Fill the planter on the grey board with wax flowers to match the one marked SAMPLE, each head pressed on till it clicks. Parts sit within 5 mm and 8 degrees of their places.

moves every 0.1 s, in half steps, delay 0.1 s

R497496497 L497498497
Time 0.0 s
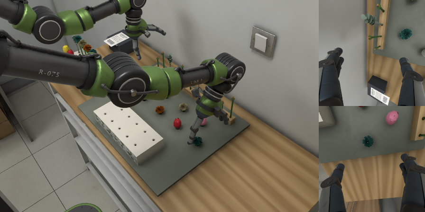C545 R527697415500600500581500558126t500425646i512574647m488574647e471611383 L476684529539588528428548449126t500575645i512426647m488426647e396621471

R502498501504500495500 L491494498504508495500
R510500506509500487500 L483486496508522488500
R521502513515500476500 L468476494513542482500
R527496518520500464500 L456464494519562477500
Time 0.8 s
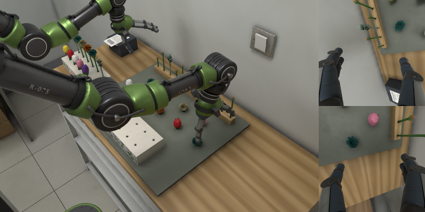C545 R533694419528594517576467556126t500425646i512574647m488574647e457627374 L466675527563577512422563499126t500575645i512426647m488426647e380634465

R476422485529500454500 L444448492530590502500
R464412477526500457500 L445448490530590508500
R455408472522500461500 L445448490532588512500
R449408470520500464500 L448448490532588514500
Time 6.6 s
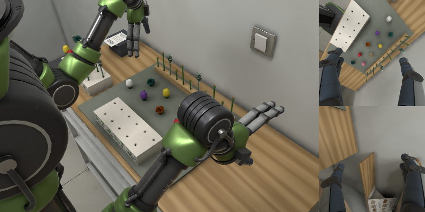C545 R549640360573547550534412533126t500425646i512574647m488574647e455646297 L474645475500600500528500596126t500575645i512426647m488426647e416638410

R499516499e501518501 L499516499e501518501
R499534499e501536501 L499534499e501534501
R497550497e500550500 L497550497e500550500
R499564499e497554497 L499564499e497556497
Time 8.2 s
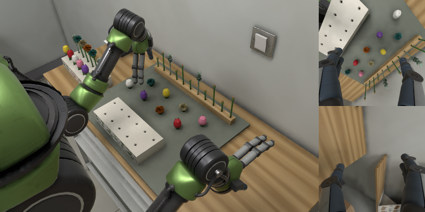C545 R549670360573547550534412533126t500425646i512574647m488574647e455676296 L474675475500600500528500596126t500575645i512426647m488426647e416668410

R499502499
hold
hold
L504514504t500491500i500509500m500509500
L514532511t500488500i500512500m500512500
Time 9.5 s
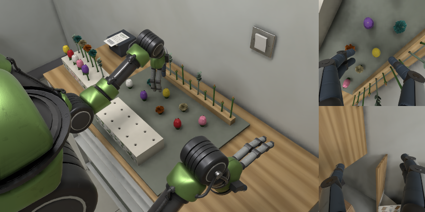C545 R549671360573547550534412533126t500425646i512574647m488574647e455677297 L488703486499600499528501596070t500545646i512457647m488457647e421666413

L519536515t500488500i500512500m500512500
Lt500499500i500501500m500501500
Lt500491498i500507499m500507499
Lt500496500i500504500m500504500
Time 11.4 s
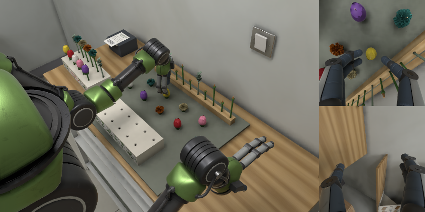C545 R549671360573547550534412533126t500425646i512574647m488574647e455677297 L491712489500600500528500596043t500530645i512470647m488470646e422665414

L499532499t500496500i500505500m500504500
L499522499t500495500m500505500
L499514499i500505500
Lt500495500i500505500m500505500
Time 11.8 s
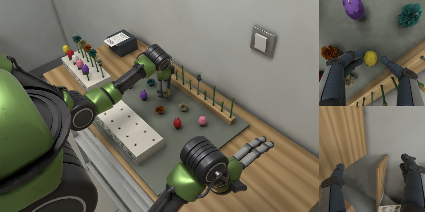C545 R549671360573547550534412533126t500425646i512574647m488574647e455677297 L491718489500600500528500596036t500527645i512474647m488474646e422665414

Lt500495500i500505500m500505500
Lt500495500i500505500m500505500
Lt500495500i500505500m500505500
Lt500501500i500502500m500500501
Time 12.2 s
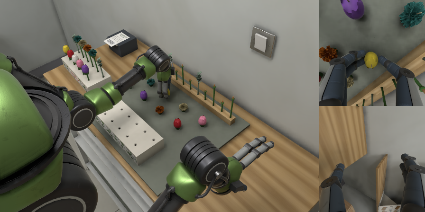C545 R549671360573547550534412533126t500425646i512574647m488574647e455677297 L491718489500600500528500596026t500522645i512479647m488478647e422665414

Lt500495498i500504498m500504498
L499488499t500489496i500508497m500508497
L500472500t500484494i500511496m500512496
L506448511t500486495m500510497
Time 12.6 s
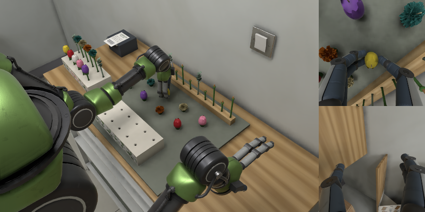C545 R549671360573547550534412533126t500425646i512574647m488574647e455677297 L491718489500600500528500596023t500520645i512480646m488480646e422665414

L516424529i500512496m500511496
L527408550
L535400564
L540400574m500511497
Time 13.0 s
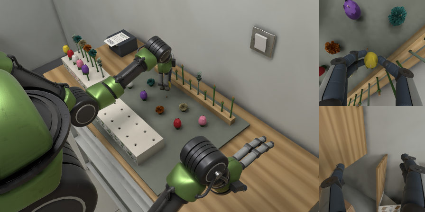C545 R549671360573547550534412533126t500425646i512574647m488574647e455677297 L494706494500600500528500596022t500520644i512480646m488480646e427661420

L541402575
L537418568
L530442556
L519466538
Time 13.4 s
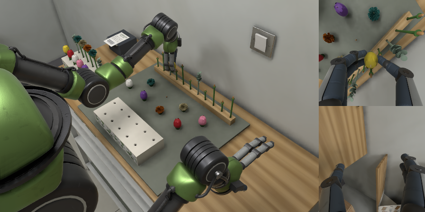C545 R549671360573547550534412533126t500425646i512574647m488574647e455677297 L501692506500600500528500596022t500520644i512480646m488480646e435650430

hold
L504492507
hold
hold
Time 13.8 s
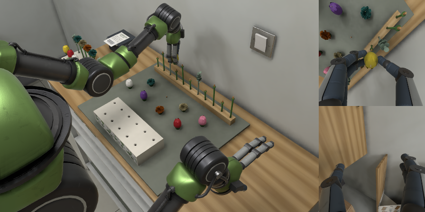C545 R549671360573547550534412533126t500425646i512574647m488574647e455677297 L503689509500600500528500596022t500520644i512480646m488480646e437647432

hold
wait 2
L499512499
L500524497
L500536497
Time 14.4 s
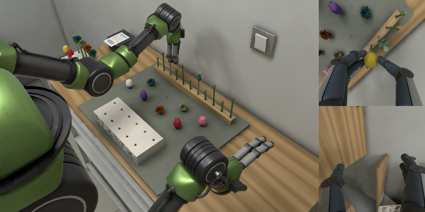C545 R549671360573547550534412533126t500425646i512574647m488574647e455677297 L503690509500600500528500596022t500520644i512480646m488480646e437647432

L500538497
L499536499
L499534499
L497532497
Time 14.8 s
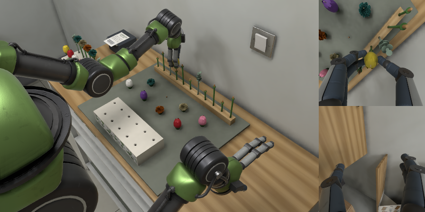C545 R549671360573547550534412533126t500425646i512574647m488574647e455677297 L503696509500600500528500596022t500520644i512480646m488480646e437648432

L496528499
L496520499
hold
L497506497
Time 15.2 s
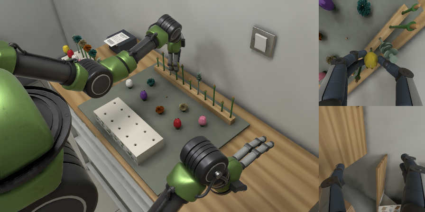C545 R549671360573547550534412533126t500425646i512574647m488574647e455677297 L503700510500600500528500596022t500520644i512480646m488480646e436648432

hold
hold
L497488497
L497468497
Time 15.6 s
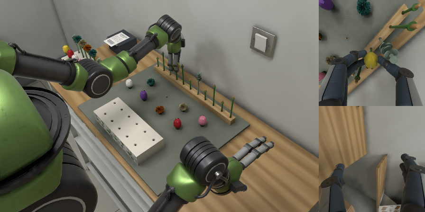C545 R549671360573547550534412533126t500425646i512574647m488574647e455677297 L503700509500600500528500596022t500520644i512481646m488480646e436648432

L496442496
L491420495
L471410478
L448410459
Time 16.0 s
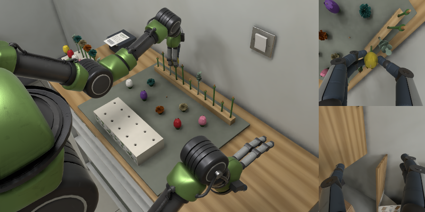C545 R549671360573547550534412533126t500425646i512574647m488574647e455677297 L502690509500600500528500596022t500520644i512481646m488480646e436649431

L424426438
L405446426
L393468418
L388484415
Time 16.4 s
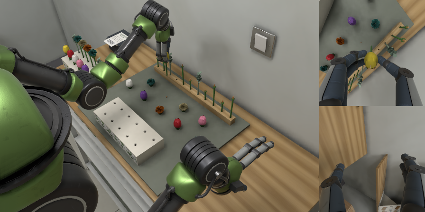C545 R549671360573547550534412533126t500425646i512574647m488574647e455677297 L489680498501600501528499596022t500520644i512481646m488480646e427658424

L388492412
L388494412
L388496412
L388496412
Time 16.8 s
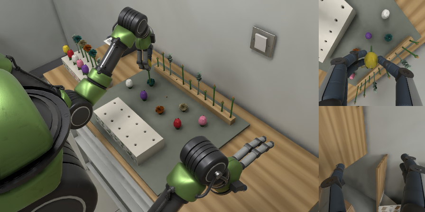C545 R549671360573547550534412533126t500425646i512574647m488574647e455677297 L471679485501600501528499596022t500520644i512481646m488480646e415668413

L385496412
L385496412
L386496411
L388496412
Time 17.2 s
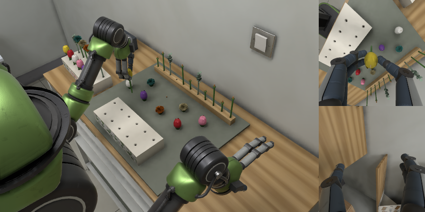C545 R549671360573547550534412533126t500425646i512574647m488574647e455677297 L453678471501600501528499596022t500520644i512481646m488480646e403674401

L391500415
L396504420
L416510434
L439514450
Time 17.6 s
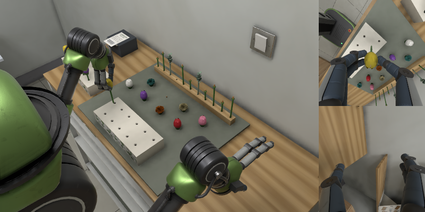C545 R549671360573547550534412533126t500425646i512574647m488574647e455677297 L437679458500600501528499596022t500520644i512481646m488480646e390677387

L465512473
L483508486t500488496m500512496
hold
hold
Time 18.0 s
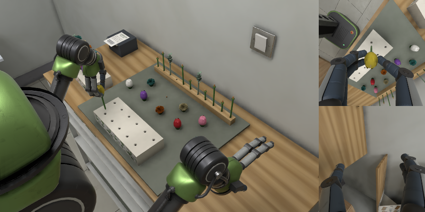C545 R549671360573547550534412533126t500425646i512574647m488574647e455677297 L432680455500600500528500596022t500520644i512481646m488480646e387677382

hold
hold
L490508502
L486518503
L486526503
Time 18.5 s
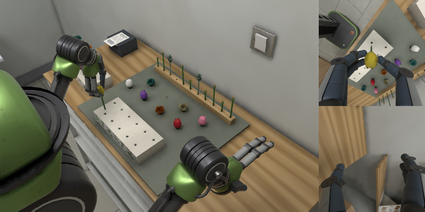C545 R549671360573547550534412533126t500425646i512574647m488574647e455677297 L432681455500600500528500596022t500520644i512481646m488480646e386677381

L490530502
L494536500
L497544497
L497554497
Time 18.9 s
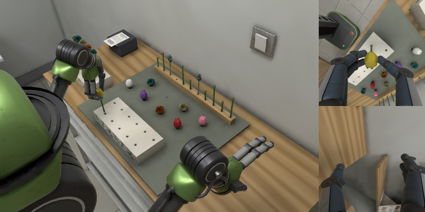C545 R549671360573547550534412533126t500425646i512574647m488574647e455677297 L430686455500600500528500596022t500520644i512481646m488480646e384676378

L497562497t500491497i500509497m500509497
L497550497t500497499i500503499m500503499
L497532497t500501500i500499500m500499500
Lt500502500i500498500m500498500
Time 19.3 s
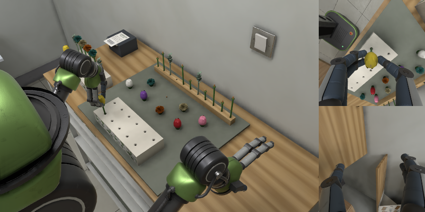C545 R549671360573547550534412533126t500425646i512574647m488574647e455677297 L430695455500600500528500596024t500521645i512480646m488479646e381676374

Lt500503500i500497500m500497500
Lt500504500i500496500m500496500
L499500499t500508500i500492500m500493500
Lt500507501
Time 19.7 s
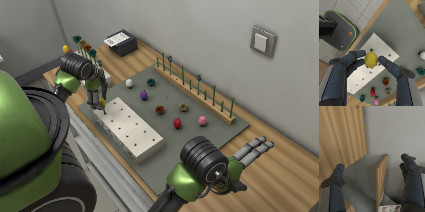C545 R549671360573547550534412533126t500425646i512574647m488574647e455677297 L430696455500600500528500596031t500524645i512477646m488476646e381676373

hold
hold
L499480499
L501458499
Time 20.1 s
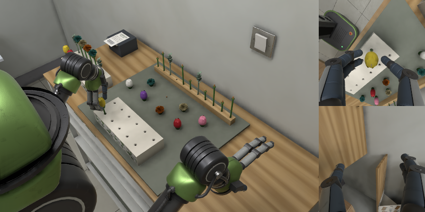C545 R549671360573547550534412533126t500425646i512574647m488574647e455677297 L430696455500600500528500596042t500530646i512471646m488471646e381676373

L514430497
L534416494
L569434486
L601466481
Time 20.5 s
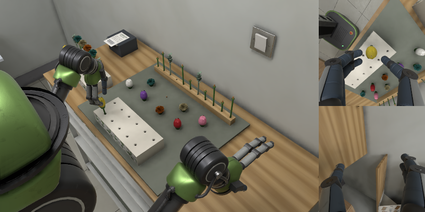C545 R549671360573547550534412533126t500425646i512574647m488574647e455677297 L433686455500600500528500596043t500530646i512470646m488471646e386677381

L621504477
L630530477
L630546477
L630554477
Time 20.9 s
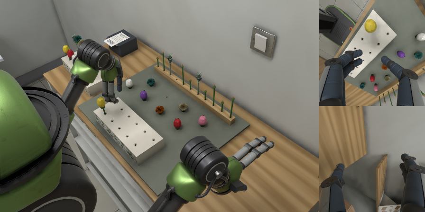C545 R549671360573547550534412533126t500425646i512574647m488574647e455677297 L452686452499600500527500596043t500530646i512470646m488471646e393676388

L630556477
L628556476
L630556477
L627556477
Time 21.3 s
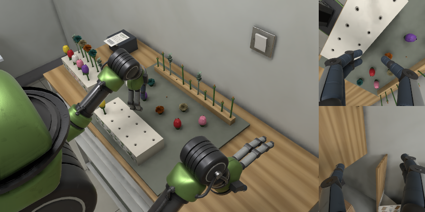C545 R549671360573547550534412533126t500425646i512574647m488574647e455677297 L473695448499600500527500596043t500530646i512470646m488471646e403675392

L625554479
L617552479
L597542482
L573532487
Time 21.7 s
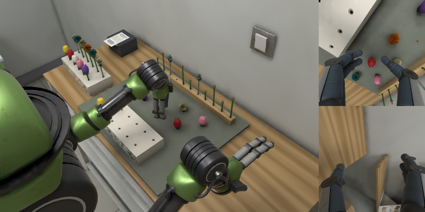C545 R549671360573547550534412533126t500425646i512574647m488574647e455677297 L494704445499600500528500596043t500530646i512470646m488471646e414672395

L542518491
hold
L506502497
hold
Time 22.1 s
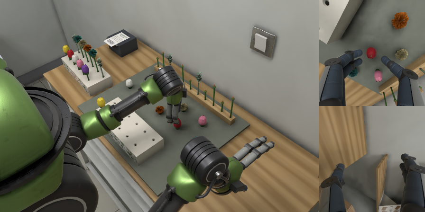C545 R549671360573547550534412533126t500425646i512574647m488574647e455677297 L501708444500600500528500596043t500530646i512470646m488471646e418671396

hold
hold
L500512500
L500528500
L500542500
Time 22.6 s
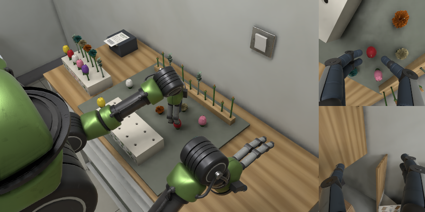C545 R549671360573547550534412533126t500425646i512574647m488574647e455677297 L501709444500600500528500596043t500530646i512470646m488471646e418671396

L499546499
L499540499
L497532500t500496500i500504500m500504500
L497522500t500495500i500505500
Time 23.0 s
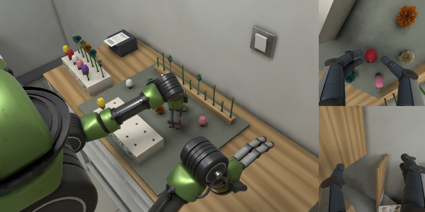C545 R549671360573547550534412533126t500425646i512574647m488574647e455677297 L502716444500600500528500596042t500530646i512470646m488471646e417671396

L497514500t500495500m500505500
Lt500495500i500505500m500504500
Lt500495500i500505500m500504500
Lt500495500m500504500
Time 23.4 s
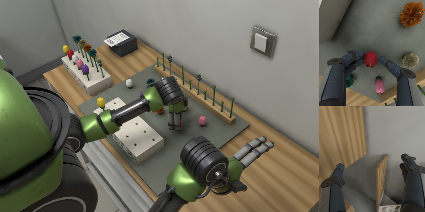C545 R549671360573547550534412533126t500425646i512574647m488574647e455677297 L502718444500600500528500596031t500524646i512476646m488476646e417672395

Lt500495500i500505500m500504500
Lt500499500i500501500m500504500
Lt500497499i500502500m500502500
L500488500t500491497i500506498m500506498
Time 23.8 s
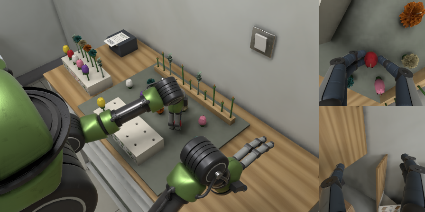C545 R549671360573547550534412533126t500425646i512574647m488574647e455677297 L501718444500600500528500596026t500521646i512479647m488478647e417672395

L500468500t500485494i500511496m500510496
L512442514t500485494i500512496m500511496
L532420533i500512496m500512496
L554408557
